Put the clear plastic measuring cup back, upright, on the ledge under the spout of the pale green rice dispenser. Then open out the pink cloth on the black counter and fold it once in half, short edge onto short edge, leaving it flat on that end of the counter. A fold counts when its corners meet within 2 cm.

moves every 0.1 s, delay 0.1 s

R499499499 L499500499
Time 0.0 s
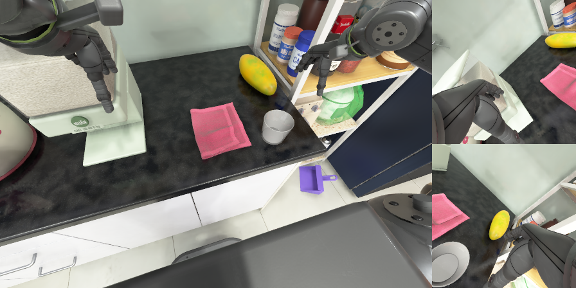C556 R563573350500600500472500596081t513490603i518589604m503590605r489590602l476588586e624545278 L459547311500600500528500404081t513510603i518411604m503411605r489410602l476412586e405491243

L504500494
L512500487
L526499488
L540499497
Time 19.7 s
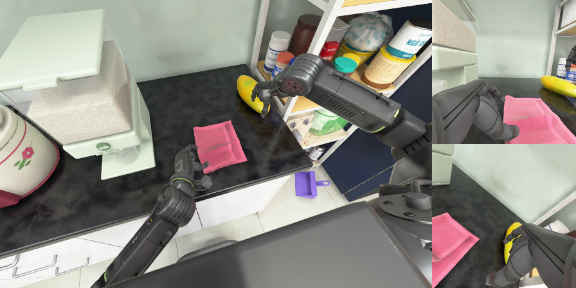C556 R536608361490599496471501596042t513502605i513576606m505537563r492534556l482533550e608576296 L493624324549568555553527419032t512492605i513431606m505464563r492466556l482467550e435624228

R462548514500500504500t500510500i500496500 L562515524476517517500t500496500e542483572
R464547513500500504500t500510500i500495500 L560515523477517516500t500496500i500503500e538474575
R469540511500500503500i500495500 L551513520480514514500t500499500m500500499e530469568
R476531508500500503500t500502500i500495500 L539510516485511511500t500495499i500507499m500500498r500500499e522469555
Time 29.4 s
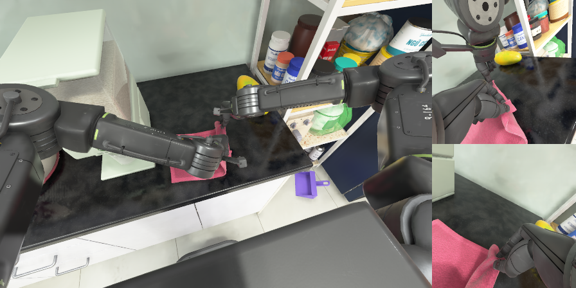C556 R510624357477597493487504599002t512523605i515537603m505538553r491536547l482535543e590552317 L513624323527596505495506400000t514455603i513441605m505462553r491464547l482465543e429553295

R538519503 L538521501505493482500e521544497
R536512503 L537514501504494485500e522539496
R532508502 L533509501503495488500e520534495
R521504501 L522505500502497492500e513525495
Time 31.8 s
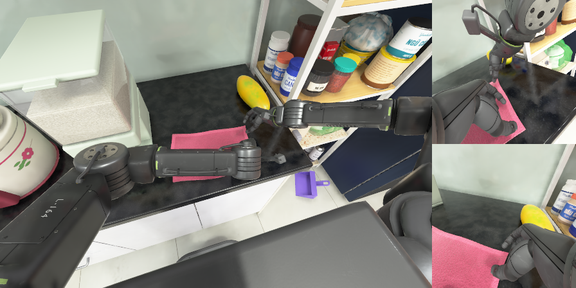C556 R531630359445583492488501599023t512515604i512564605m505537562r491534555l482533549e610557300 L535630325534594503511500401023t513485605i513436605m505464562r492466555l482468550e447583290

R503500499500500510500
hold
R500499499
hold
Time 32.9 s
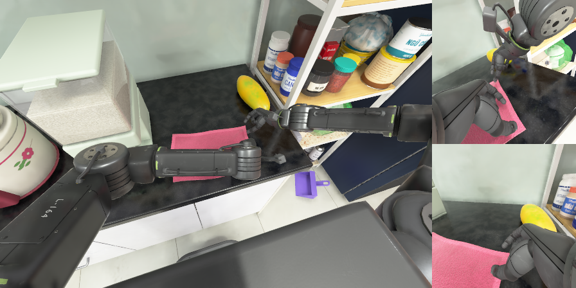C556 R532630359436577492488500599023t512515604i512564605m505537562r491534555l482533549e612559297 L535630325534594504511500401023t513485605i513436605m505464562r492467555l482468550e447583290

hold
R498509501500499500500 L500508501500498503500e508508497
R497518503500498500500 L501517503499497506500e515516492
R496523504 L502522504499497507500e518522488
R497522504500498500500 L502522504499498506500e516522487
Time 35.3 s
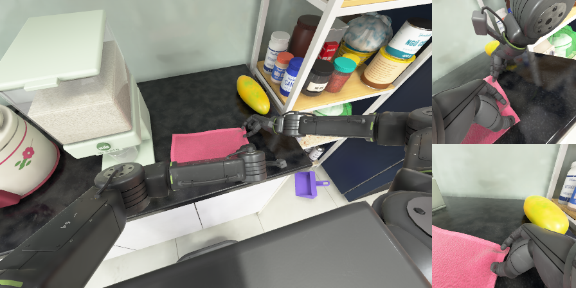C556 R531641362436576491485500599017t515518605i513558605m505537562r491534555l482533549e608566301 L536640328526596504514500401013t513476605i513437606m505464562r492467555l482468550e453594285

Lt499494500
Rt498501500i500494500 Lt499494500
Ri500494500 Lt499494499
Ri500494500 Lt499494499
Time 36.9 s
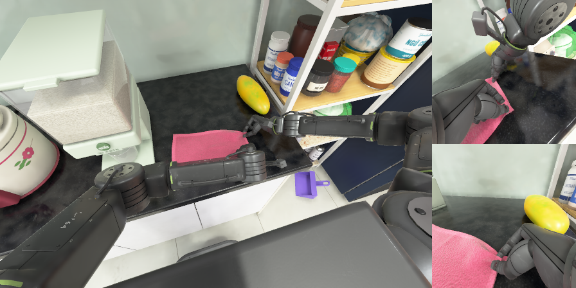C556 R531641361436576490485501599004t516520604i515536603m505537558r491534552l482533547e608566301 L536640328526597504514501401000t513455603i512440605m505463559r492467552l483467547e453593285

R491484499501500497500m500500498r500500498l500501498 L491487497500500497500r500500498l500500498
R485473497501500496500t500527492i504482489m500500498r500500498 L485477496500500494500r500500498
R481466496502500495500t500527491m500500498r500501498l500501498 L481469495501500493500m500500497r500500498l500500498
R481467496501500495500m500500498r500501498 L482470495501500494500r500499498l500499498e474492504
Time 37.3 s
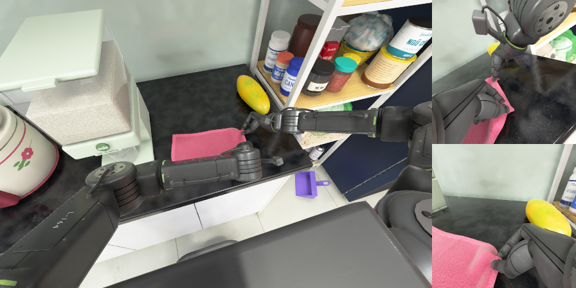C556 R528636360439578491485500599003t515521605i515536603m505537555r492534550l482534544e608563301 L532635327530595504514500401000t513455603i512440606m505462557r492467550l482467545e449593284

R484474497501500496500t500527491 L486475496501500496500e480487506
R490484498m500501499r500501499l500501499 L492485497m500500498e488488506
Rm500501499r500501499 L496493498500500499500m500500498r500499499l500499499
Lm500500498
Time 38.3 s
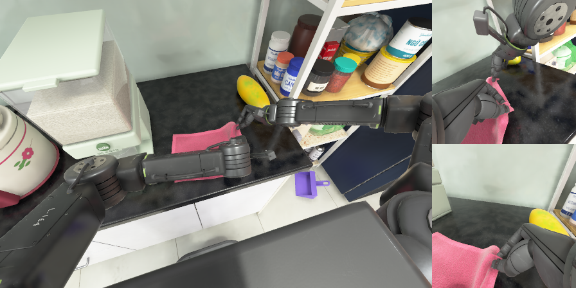C556 R523628360442581491485500599003t515522605i515537603m505538553r492536547l481536543e608559303 L528627326535594505514500401000t513455603i512440606m505462554r491464547l482465542e441589286

R470480495502500487500 L470483494502500484500e453493492
R465480494503500485500 L464484493503500481500e446500481
R461484493503500483500 L461488492503500479500e444512467
R459492493503501483500 L459496492503500479500e445517458
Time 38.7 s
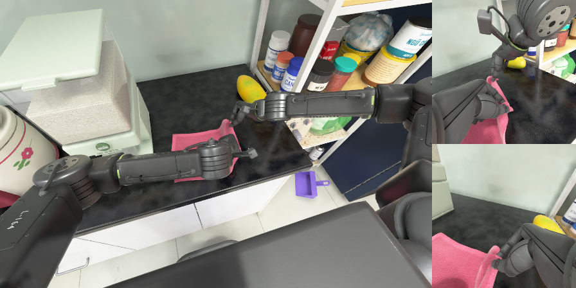C556 R515622358453588493485500599003t515522605i515537603m505538553r492536547l481536543e602555308 L520622325549587507515500401000t513455603i512440606m505462554r492464547l482465542e427587283

R457502493502501484500 L458507492503500479500
R457510493502500485500 L457515493503500481500
R457516494502500486500 L458521492503500482500
R458519493503500487500 L459523492502500484500
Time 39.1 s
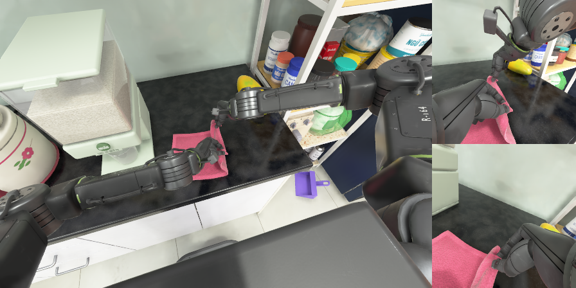C556 R502623357470595495486501599003t515522605i515537603m505538553r492536547l481536543e588554319 L506622323569572510515500401000t513455603i512440606m505462554r492464547l482465542e409593268

R460518493503500489500e445507518 L461522492502501486500
R462515493502500491500 L462519493502501488500
R465511494502500492500 L464515493501500490500
R467509494501500493500 L466512493501500492500
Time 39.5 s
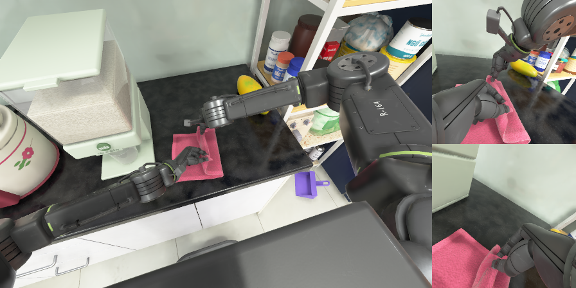C556 R489629355483599497485500599003t515522605i515537603m505538553r492536547l481536543e570557325 L493629321580558512514500401000t513455603i512440606m505462553r492464547l482465542e398595253

R469506495501500495500 L469509494501500493500
R474505496501500496500 L474507495501500495500
R484502497 L484504496
R493500498
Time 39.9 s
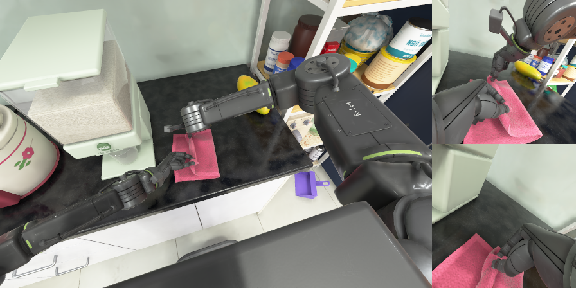C556 R478632353491600498485500599003t515522605i515537603m505538553r492536547l481536543e556560327 L483632319585551512514500401000t513455603i512440606m505462553r492464547l482465542e393594243

hold
hold
R500500500 L499501499
R498500499i504481489 L497501498t502484492
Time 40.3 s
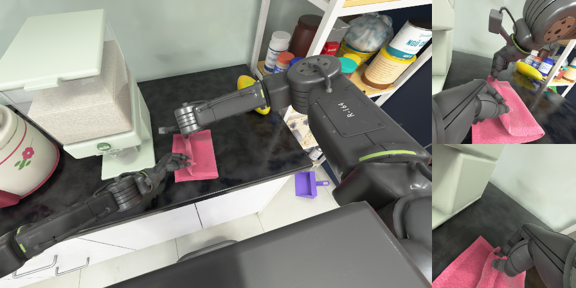C556 R476632353492600499485500599003t515522605i515537603m505538553r492536547l481536543e554560327 L480632319586550512514500401000t513455603i512440606m505462553r492464547l482465542e392594242

R497499498t499519494i502491495m500499502r500499501l501499502 L495501497t501494497i503518495m500501501r500500501l500500501
R497499498t498504498i499511501m500498506r500499503l500499503 L496501497t500514502i502506499m500501503r500501503l501501503
R497499499t498494500i498525502m500500506r500497506l501498506 L496501498t500528502i501497500m500501505r500503506l501502506
R496500499t498492500i498526501m500500507r500499507l500499503 L496501499t499529501i500495500m500501507r500502507l500501504
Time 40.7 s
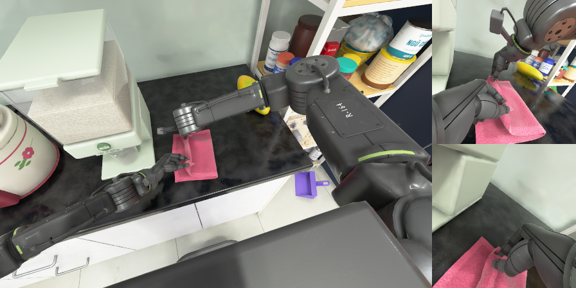C556 R475632352492600499485500599003t515523605i515540604m505537555r492535548l482535544e553560327 L479632318586550512514500401000t513458603i512441606m505462555r492464548l482465544e391593241

R496500498t499490500m500500502 L495500499
R495499498t499496500i499507500m500500502l500500501e494499500 L495500499t500508499i500497500m500500504l500500501
R495497498i500501500m500500502r500500501e494498500 L494498498t500501500r500500501l500500501
R493494498i500499500e493496500 L493495498r500500501l500500501
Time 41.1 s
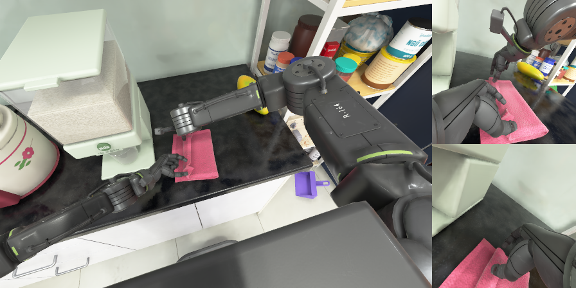C556 R473632352492600499485500599023t513515604i513565605m505537561r492534555l482534548e551561327 L477632318586550512514500401023t512486604i513436606m505463562r492466555l482466548e390592240

R492486498l500500501e493492501 L492487498l500500501
R492480498e495490501 L492480498
R495482498e496492501 L495482498
Re498494501
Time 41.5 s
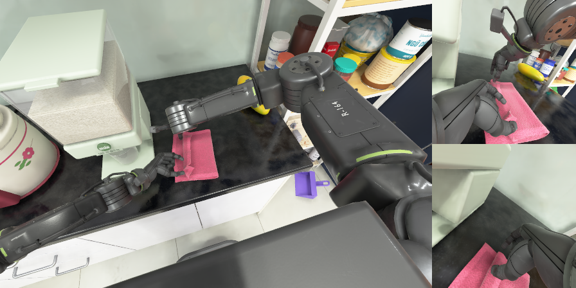C556 R470629352492600499485500599023t512515605i513564605m505537563r492534555l482533549e549558327 L474629317586550512514500401023t513485605i513436605m505463562r492466556l482467549e388589239

Rl501499501 L500497499l501500501e498496503
Le499497503
hold
Ll500501500
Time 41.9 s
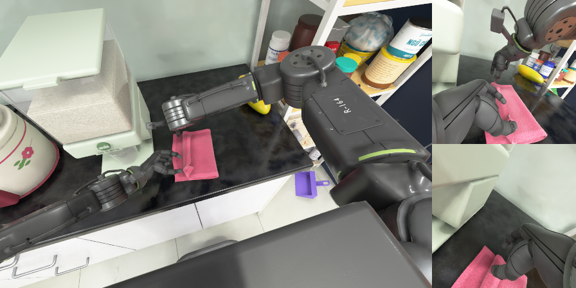C556 R470626351492600499485500599023t512515605i513564605m505537563r492534555l482533550e549556328 L474626317586550512514500401023t513485605i513436605m505463562r492466556l482467550e387586239

hold
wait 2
L502500500
R502500500
L502500500
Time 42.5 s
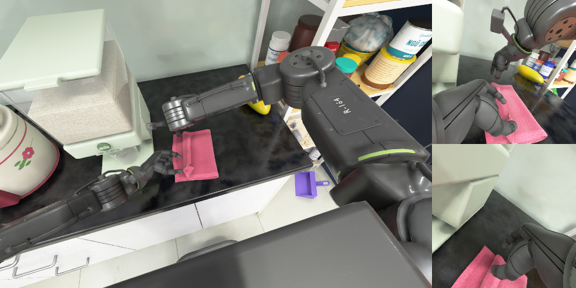C556 R470626351492600499485500599023t512515605i513564605m505537563r492534555l482533550e549556328 L474626317586550512514500401023t513485605i513436605m505463562r492466556l482467550e387586240

hold
hold
hold
R509500500500500503500 L505499501499500506500
R518502500499500506500 L509499503498500512500
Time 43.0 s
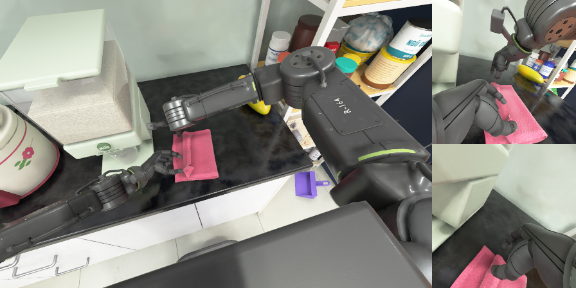C556 R470627352492600499485500599023t512515605i513564605m505537563r492534555l482533550e549556328 L474627318586550512514500401023t513485605i513436605m505463562r492466556l482467550e387586240

R530504501499500510500 L514499505497500519500
R536505501498500512500 L516499505497500522500
R534504501498500511500 L516499505497500524500
R527503500498500509500 L515499505497500524500e514487541
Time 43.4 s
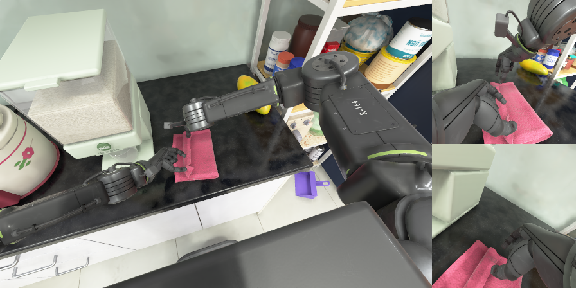C556 R479628352480598497485500599023t512515605i513564605m505537563r492534555l482533550e560558327 L478627319573568511515500401023t513485605i513436605m505463562r492466556l482467550e388583248

R516501500 L515499505497500524500
L515500506496500524500
L515500506496500524500
L515500506496500523500
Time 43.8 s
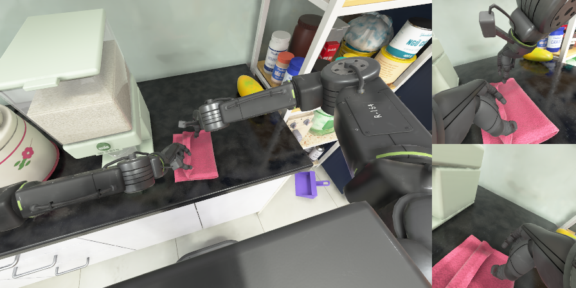C556 R484628352474597496485500599023t512515605i513564605m505537563r492534555l482533550e570559325 L481628321554584508515500401023t513485605i513436605m505463562r492466556l482467550e393579262

L514500505497500521500
R500501499 L512502504497500518500e528491531
R498509498 L506510502498500512500e519496519
R496518498 L500519500
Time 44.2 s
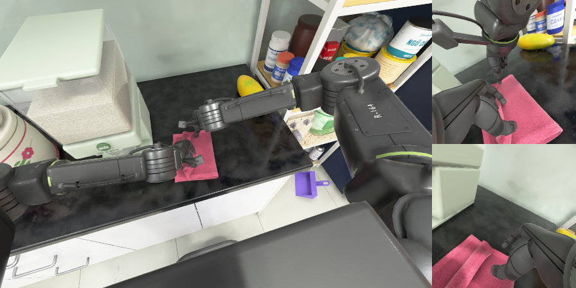C556 R484629352474597496485500599023t512515605i513564605m505537563r492534555l482533550e570560325 L486629323529596504515500401023t513485605i513436605m505463562r492466556l482467550e403577274

R493525498 L493525498500500502500
R491524498 L488524497
R486517497e483511501 L483516496
R482507496e480505502 L478506495
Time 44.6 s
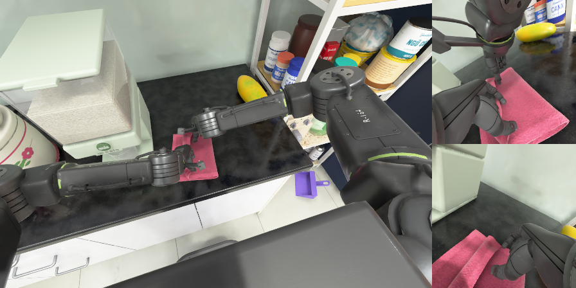C556 R482637352475597496485500599023t512515605i513564605m505537563r492534555l482533550e567564325 L483637323526597503515500401023t513485605i513436605m505463562r492466556l482467550e405579275

R478499496e478501503 L475497495
R476495495e477499503 L473491495
R475490495 L475483496
R477483496 L479473494
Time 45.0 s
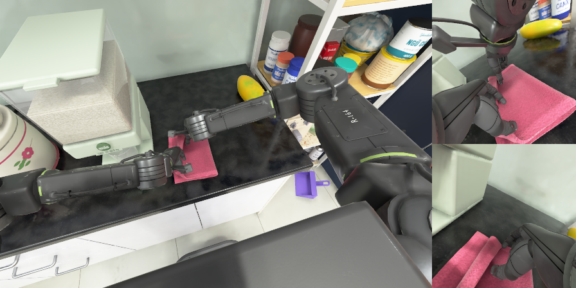C556 R474637351475597496486500599023t512515605i513564605m505537563r492534555l482533550e560565326 L475636322526597504515500401023t513485605i513436605m505463562r492466556l482467550e399578270

R487472498 L488462484e483476491
R501463501 L496455474e485475493
R523462506 L502458468
R541466510 L504467469
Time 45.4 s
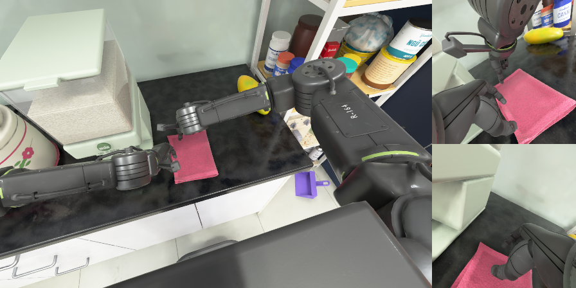C556 R471628351475597496486500599023t512515605i513564605m505537563r492534555l482533550e557561327 L471623316526596504515500401023t513485605i513436605m505463562r492466556l482467550e393570266

R553470514e553478493 L503480479
R556472516e554479489
R556473516e551479486
R554474515e549481483
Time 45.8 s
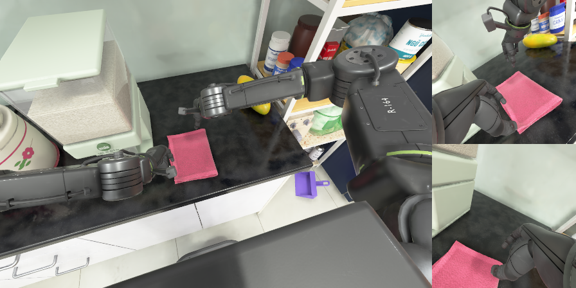C556 R488617356474597496485500599023t512515605i513564605m505537563r492534555l482533550e572554325 L471617310526597504515500401023t513485605i513436605m505463562r492466556l482467550e390567264

R546477512
R536482509
R521489505
hold
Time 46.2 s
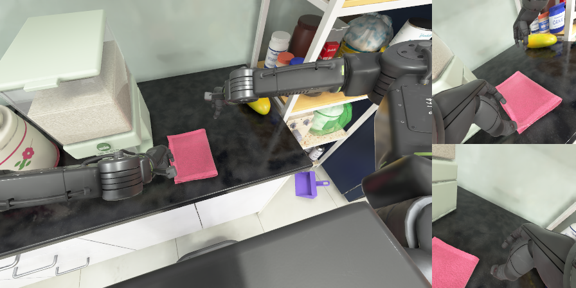C556 R503610360474597496485500599023t512515605i513564605m505537563r492534555l482533550e587549319 L471617310526597504515500401023t513485605i513436605m505463562r492466556l482467550e390567264

hold
hold
hold
hold
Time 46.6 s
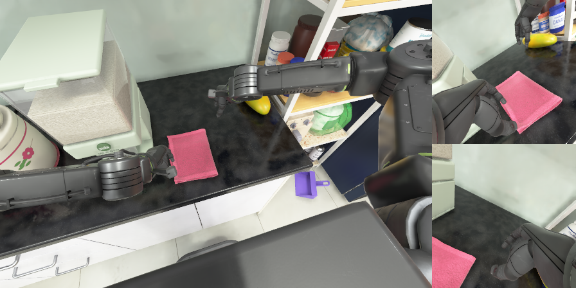C556 R504609361474597496485500599023t512515605i513564605m505537563r492534555l482533550e590548318 L471617310526597504515500401023t513485605i513436605m505463562r492466556l482467550e390567264

L500499498
hold
hold
hold
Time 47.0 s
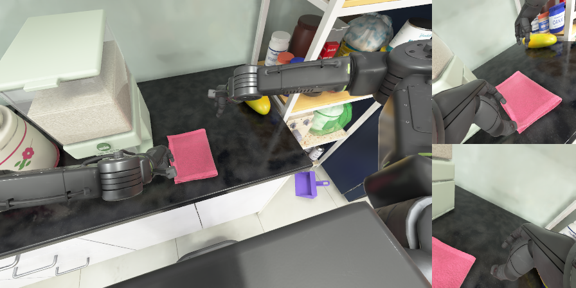C556 R504609361474597496485500599023t512515605i513564605m505537563r492534555l482533550e590548318 L471617310526597504515500401023t513485605i513436605m505463562r492466556l482467550e390567264

hold
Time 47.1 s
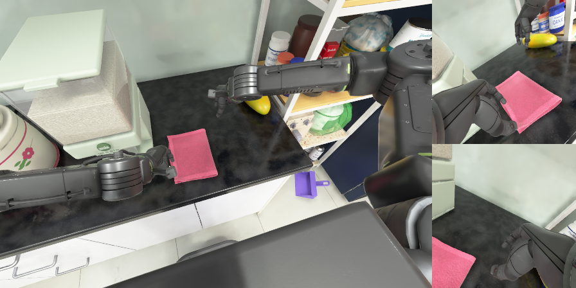C556 R504609361475597496485500599023t512515605i513564605m505537563r492534555l482533550e590548318 L471617310526597504515500401023t513485605i513436605m505463562r492466556l482467550e390567264

hold
hold
hold
hold
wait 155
done
